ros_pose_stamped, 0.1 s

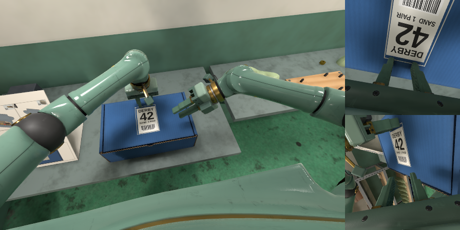R 388 -97 197, 0 83 -56, 0 -56 -83, 32. L 503 16 129, 7 0 -100, 0 100 0, 36. Base. Head -12 57. Camera 97 -14 650, 53 -11 -84, -20 -98 0
right_pose: {position: {x: 0.3878, y: -0.0974, z: 0.1966}, orientation: {x: -0.884, y: -0.001, z: -0.002, w: 0.467}}
right_gripper: {position: 0.0320}
left_pose: {position: {x: 0.5029, y: 0.0157, z: 0.1290}, orientation: {x: 0.002, y: 0.999, z: 0.000, w: 0.035}}
left_gripper: {position: 0.0360}
base: {forward: 0.0000, left: 0.0000, turn_left: 0.000}
head: {pan: -0.202, tilt: 1.000}

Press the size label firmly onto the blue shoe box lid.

right_pose: {position: {x: 0.3877, y: -0.0972, z: 0.1969}, orientation: {x: -0.884, y: -0.001, z: -0.002, w: 0.467}}
left_pose: {position: {x: 0.5009, y: 0.0162, z: 0.1265}, orientation: {x: 0.003, y: 0.999, z: 0.001, w: 0.032}}
head: {pan: -0.205, tilt: 0.998}
